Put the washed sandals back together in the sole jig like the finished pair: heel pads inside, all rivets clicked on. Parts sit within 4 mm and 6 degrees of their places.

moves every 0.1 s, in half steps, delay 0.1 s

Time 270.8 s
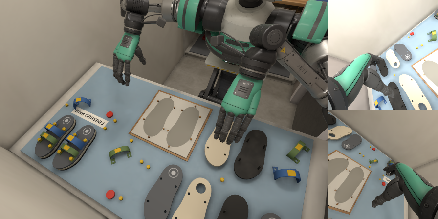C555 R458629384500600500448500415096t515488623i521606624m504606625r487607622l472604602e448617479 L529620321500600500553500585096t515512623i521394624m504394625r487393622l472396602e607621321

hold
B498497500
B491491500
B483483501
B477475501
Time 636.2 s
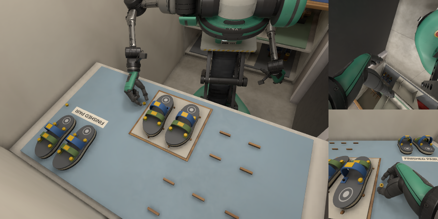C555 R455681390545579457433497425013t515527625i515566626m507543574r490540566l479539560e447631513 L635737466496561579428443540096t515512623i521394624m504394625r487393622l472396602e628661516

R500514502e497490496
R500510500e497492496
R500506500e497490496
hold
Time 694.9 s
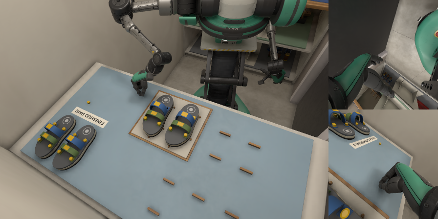C555 R452681401490598481404496529000t515541625i517551626m506543571r490541563l478540557e438616473 L635737466496561579428443540096t515512623i521394624m504394625r487393622l472396602e628661516

Rt501508497i501493497m500500497r500501498l501500498
Rt501509497i501491497m500500497r500501497
Rm500500497l500501498
R494498501i501492497l500500498
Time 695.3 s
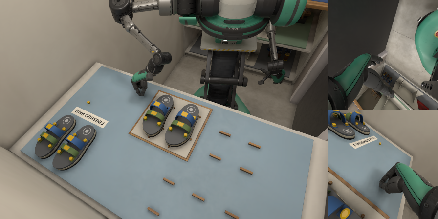C555 R452681401490598481404496529000t514542625i516552626m507544568r490542560l479540555e438616473 L635737466496561579428443540096t515512623i521394624m504394625r487393622l472396602e628661516

R478494499t501504498i501496498m500500501r500499501l500500501
R458488499t501500499i500500499m500500505r500500503
R436484500t501492500i499508500m500500506r500499506l501498503
R419484500t500486500i498514500m500500505l501498503
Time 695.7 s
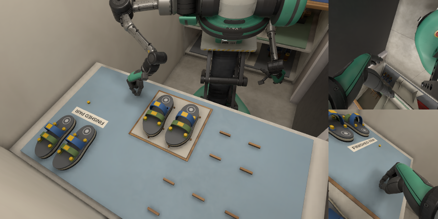C555 R443679401490598481404496529000t515539624i516554625m507543571r490541563l479540556e438617479 L635737466496561579428443540096t515512623i521394624m504394625r487393622l472396602e628661516

R415490500502500500500t500488500r500499503l500499503
R414494498
R410500495502500500500
R408502493502500500500i500501500l500500501
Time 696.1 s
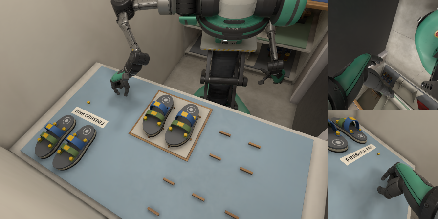C555 R424678401491598483404496529012t515528624i515566625m507543574r490540566l479539559e438619485 L635737466496561579428443540096t515512623i521394624m504394625r487393622l472396602e628661516

R410502493502500500500
R412502496502500500500
R412500496
R412500496502500500500
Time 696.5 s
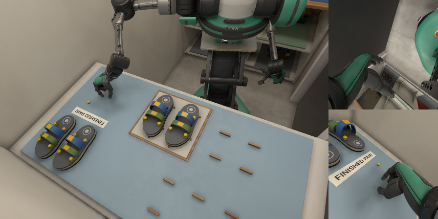C555 R405678400492598484404496529012t515528624i515566625m507543574r490540566l479539560e438619485 L635737466496561579428443540096t515512623i521394624m504394625r487393622l472396602e628661516

R412500494
R418502492500500500500
R436504492500500500500
R460504495
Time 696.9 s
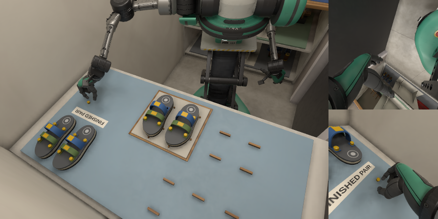C555 R388679399493599486404497529012t515528624i515566625m507543574r490540566l479539560e438618480 L635737466496561579428443540096t515512623i521394624m504394625r487393622l472396602e628661516

R482502498
hold
hold
hold
hold
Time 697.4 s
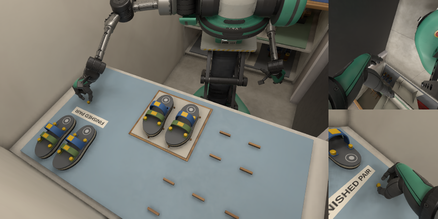C555 R386679399492599486404497529012t515528624i515566625m507543574r490540566l479539560e438618480 L635737466496561579428443540096t515512623i521394624m504394625r487393622l472396602e628661516

R502508498
R504514498
R504514498
R502512498
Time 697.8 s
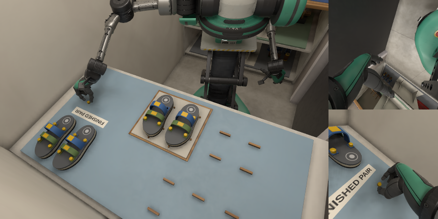C555 R386681398492599486404497529012t515528624i515566625m507543574r490540566l479539560e438618479 L635737466496561579428443540096t515512623i521394624m504394625r487393622l472396602e628661516

R502510498
R502508500
hold
hold
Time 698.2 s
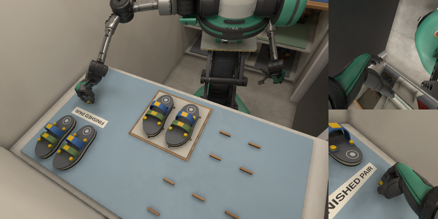C555 R387683398492599485404497529012t515528624i515566625m507543574r490540566l479539560e438618479 L635737466496561579428443540096t515512623i521394624m504394625r487393622l472396602e628661516

hold
R498502500
R498504500t500499501
hold
R498506500
hold
R498506500
hold
R498502500
R498500500t501499500
hold
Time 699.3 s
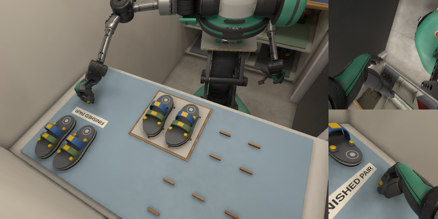C555 R386683398493599485404497529013t515527625i515566625m507543574r490540566l479539560e438618479 L635737466496561579428443540096t515512623i521394624m504394625r487393622l472396602e628661516

hold
R500502500
R500504500
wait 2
Rt500505500i500495500
hold
Rt500506500i501495500
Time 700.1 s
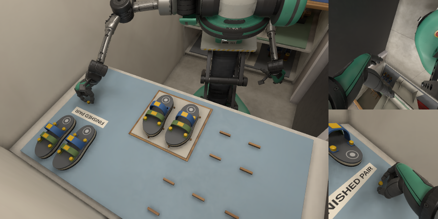C555 R386683398492599485404497529010t515528625i515564626m507543574r490540566l479539560e438618478 L635737466496561579428443540096t515512623i521394624m504394625r487393622l472396602e628661516

Rt500506500i501495500
Rt500506500i501495500
Rt500506500i500495500
Rt500504499i500497499
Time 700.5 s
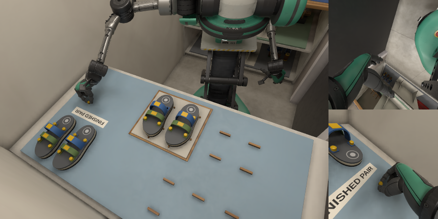C555 R386683398492599485404497529003t515533625i516559626m507543574r490540566l479539560e438618478 L635737466496561579428443540096t515512623i521394624m504394625r487393622l472396602e628661516

Rt500508497i501493497m500500498r500500498l500501498
Rt500509497m500500497r500500497l501500497
Rt500510497i501492498m500500497l501501497
Rm500500497r500500497l501501497
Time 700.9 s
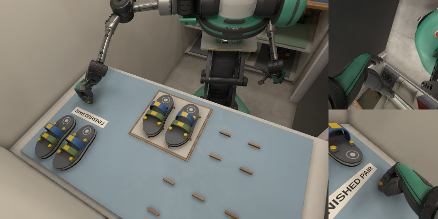C555 R386683398492599485404497529002t515534625i516558625m507544572r490540563l479539557e438618478 L635737466496561579428443540096t515512623i521394624m504394625r487393622l472396602e628661516

Rm500500497r500500497
Rm500500497r500500497l500500498
R498502500m500500497r500500497l500500498
R500498500
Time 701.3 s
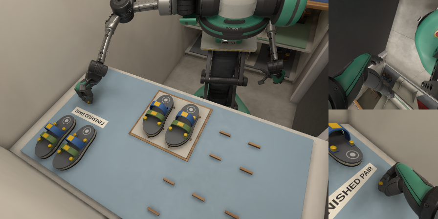C555 R386683398492599485404497529002t515534625i516558626m507544568r490540560l479540554e438618478 L635737466496561579428443540096t515512623i521394624m504394625r487393622l472396602e628661516

R500494502m500500497r500501498l500501498
R500492500t501508498i501493498m500501498
R500492500t501506498i501494498r499502500l500501500
Rt501506499m500500501r499501501l500500501
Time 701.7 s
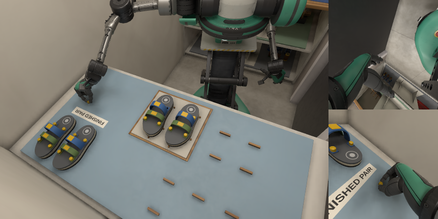C555 R386682398492599486404497529002t514535625i516559626m507544565r491541558l479541552e438618479 L635737466496561579428443540096t515512623i521394624m504394625r487393622l472396602e628661516

Rm500499502r500500502l500499502
Rm500499502
Rr500500501
R500504500500500498500m500500501
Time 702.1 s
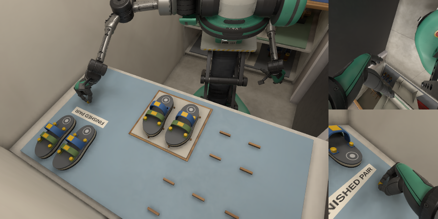C555 R386681398492599485404497529000t515537624i516555625m507544567r490541560l478540554e438618479 L635737466496561579428443540096t515512623i521394624m504394625r487393622l472396602e628661516

R498508500500500496500
R498512500499500494500
R500514500499500494500
R500516500t500505498
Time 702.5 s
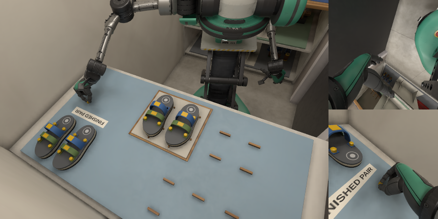C555 R386682398495599485404499529000t515537624i516555625m507544568r490541560l478540554e438618479 L635737466496561579428443540096t515512623i521394624m504394625r487393622l472396602e628661516

Rt501506498i501496499m500500499
Rt501507498r500500499l500501499
Ri501495499m500501498r500501498
Rl500501498
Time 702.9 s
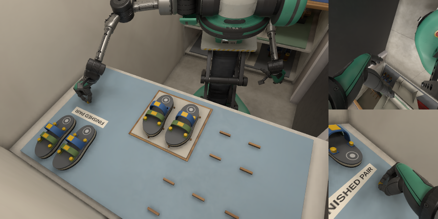C555 R386682398495599484404500529000t515537624i517555625m507544567r490541560l478541554e438618478 L635737466496561579428443540096t515512623i521394624m504394625r487393622l472396602e628661516

Rm500500498
R500516500r500500499
R500512500
R500504500
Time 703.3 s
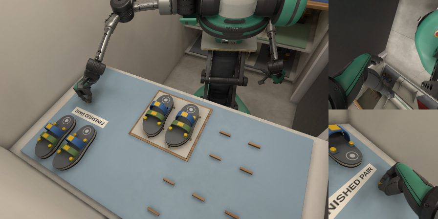C555 R386682398495599484404500529000t515537624i517555625m507544565r490542558l478541552e438618479 L635737466496561579428443540096t515512623i521394624m504394625r487393622l472396602e628661516

R500498500t500506498i500496499
R500492500500500498500m500500501l501500501
R502488500t500502499i500498499
R502490500t500498501i500501500m500500499l499500500
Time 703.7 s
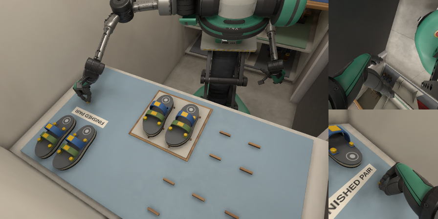C555 R386680398496599485404501529000t515541623i517553624m507544565r490542558l479541553e438618479 L635737465496561579428443540096t515512623i521394624m504394625r487393622l472396602e628661516

R502494500t500495501i500504501m500500501r500500501l499500500
Rt500490501i499510501m500499503r500498503l500498502
Rt500490500i499511500m500498504r500497504l501499504
Rt500492500i499509500m500498504r500497504
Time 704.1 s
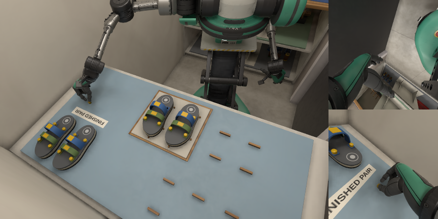C555 R386679398496599485404501529006t515531624i516562625m507543568r490540560l478540555e438618479 L635737466496561579428443540096t515512623i521394624m504394625r487393622l472396602e629661516

Rm499499504r500500502l500500503
Rm499500502r500500502
Rt500498501i499503501
Rt500490502i499512502m500501501
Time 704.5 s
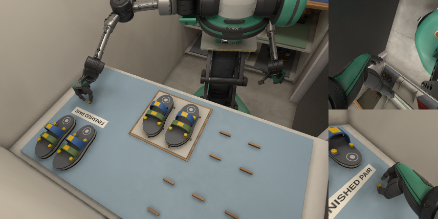C555 R386679398496599485404501529012t515527624i515567626m506542571r490539563l478540558e438618479 L635737466496561579428443540096t515512623i521394624m504394625r487393622l472396602e628661516

Rt500477502i499525501m500501502r500500501
Rt500468499i500530499r500501502l501500501
Rt500471497i500526497m500501502r500501502l501499502
Ri501515497l500500501
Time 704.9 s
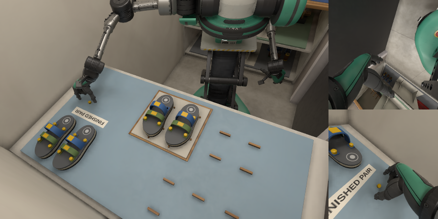C555 R386679398496599485404501529060t515496625i515600626m506543573r490540565l479539559e438618479 L635737466496561579428443540096t515512623i521394624m504394625r487393622l472396602e628661516

Rt500492498l500500501
hold
hold
R500500500502500500500t500504501i499495501
R502500500504500500500t500507501i499491501
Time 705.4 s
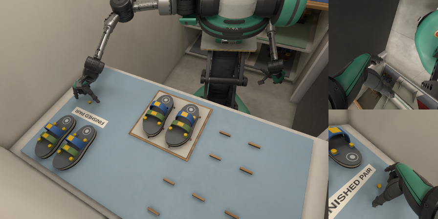C555 R386679398496599485404501529071t515488623i515605624m506544574r490540566l479539559e438618479 L635737466496561579428443540096t515512623i521394624m504394625r487393622l472396602e628661516

Rt500508501i500491501
R502498500t500506500i500493500
Rt500505500
Ri500496501
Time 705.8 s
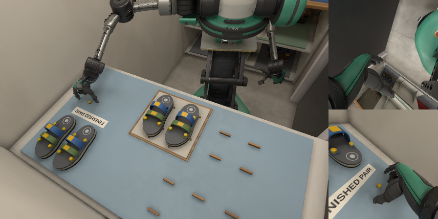C555 R387679398496599486404500529056t515498624i515594625m506544574r490540566l479539559e438618479 L635737466496561579428443540096t515512623i521394624m504394625r487393622l472396602e628661516

Rt500502500i500500501
Rt500503500i500496498
R502500500t500505498i500497498
Rt500505497i500496496
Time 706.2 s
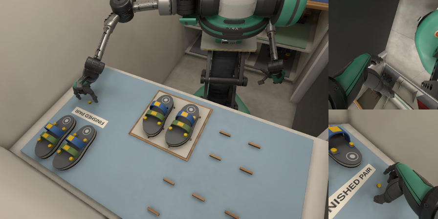C555 R387679398496599486404500529050t515501624i515590625m506544574r490540566l479539559e438618479 L635737466496561579428443540096t515512623i521394624m504394625r487393622l472396602e628661516

Rt500505496i500498498
Rt500505501i500495500m500500499r500500499l500500499
Rt500499500i500499497m500500501r500500501l501500500
Rt500501495i500497493
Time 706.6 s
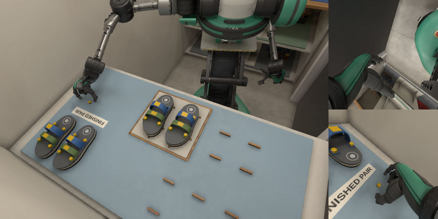C555 R387679398496599486404500529042t515508622i515585623m506544573r490540565l479539559e438618479 L635737466496561579428443540096t515512623i521394624m504394625r487393622l472396602e628661516

R502498500t500502493i500498492m500500501r500500501l500500501
Rt499504491i500497492
Rt500505492i501497494
R500500500t500503497i500499500
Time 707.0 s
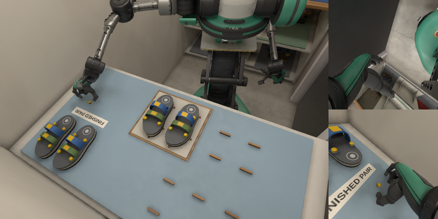C555 R387679398496599486404500529037t515511614i515581612m506544575r490540566l479539560e438618479 L635737466496561579428443540096t515512623i521394624m504394625r487393622l472396602e628661516

Rt500504499i500496499m500500498r500500498l500500498
Rt501504495i501496496m500500499r500500499l501500500
R502500500t501503495
Rt501502496i501498497m500500501r500500501l500500501
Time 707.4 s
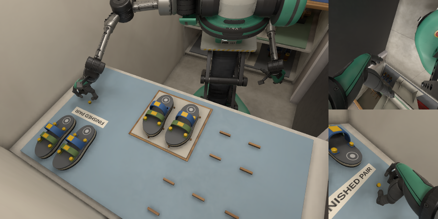C555 R387679398496599486404500529028t516517608i516576608m506544573r490540565l479539559e438618479 L635737466496561579428443540096t515512623i521394624m504394625r487393622l472396602e628661516

Rt500504499i500497500
Rt500502500i500497500m500500499r500500499l500500499
Rm500500501r500501500l500499500
Rt500501500i500499500m500499500
Rt500504499i500496499m500500498r500500498l500500498
